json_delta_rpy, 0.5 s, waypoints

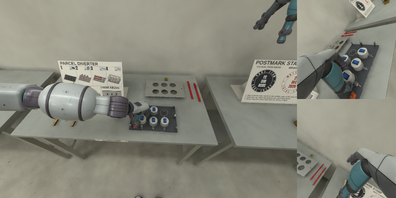R 669 -466 490, 0 0 -100, 100 0 0, 119, tips 21 -14 152, 30 130 154, 6 130 155. L 492 56 64, 0 0 -100, -81 58 0, 41, tips 22 -26 153, 30 -88 155, 5 -87 155. Base. Head 3 50. Camera 144 3 661, 64 3 -77, 4 -100 0

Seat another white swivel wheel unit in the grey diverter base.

{"right": {"position": {"x": -0.1, "y": 0.0, "z": 0.1}, "thumb": {"thumb_x": 0.0, "thumb_y": 0.1, "thumb_z": 0.0}}, "left": {"position": {"x": 0.2, "y": -0.6, "z": -12.6}, "rotation": {"roll": 0.0, "pitch": -0.1, "yaw": 0.0}, "grip": 0.22, "thumb": {"thumb_x": 1.9, "thumb_y": -23.0, "thumb_z": -5.0}, "index": {"index_x": -0.4, "index_y": 14.4, "index_z": -3.4}, "middle": {"middle_x": 1.0, "middle_y": 7.2, "middle_z": -2.5}}}
